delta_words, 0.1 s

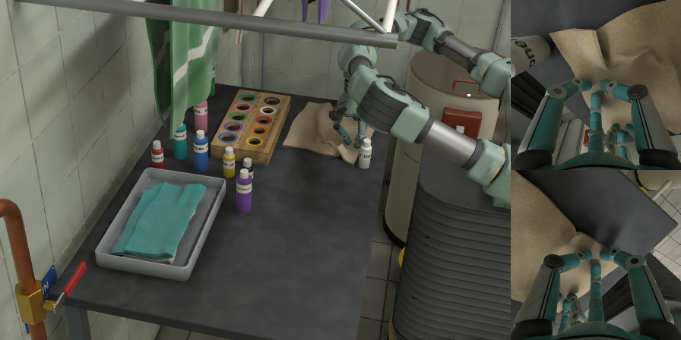R 325 1009 1710, 8 100 -2, 97 -8 -24, 15, tips 0 -15 146, 13 8 147, -13 8 147. L 289 1009 1585, 8 100 -2, -97 8 24, 14, tips 0 15 146, 13 -8 147, -13 -7 147. Base. Camera 1027, 2 57 82, 100 -3 0

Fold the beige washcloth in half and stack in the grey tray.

R right 5 down 2 away 1 tipaway 0 open 1t500500501i500500500m500500500 L right 7 down 2 away 1 tipaway 0 open 1t500500501i500500500m500500500 B500500500
